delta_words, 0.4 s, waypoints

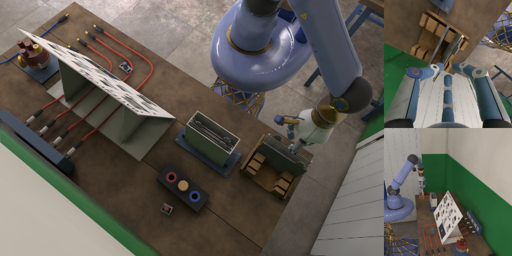R 339 674 272, 0 100 0, 58 0 81, 20, tips 0 -18 147, 16 9 147, -16 9 147. Base. Camera 1629, 6 91 41, 100 -7 0

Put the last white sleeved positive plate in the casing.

R left 1 down 30 near 3 open 1t500500500i500500500m500500500 B500500500
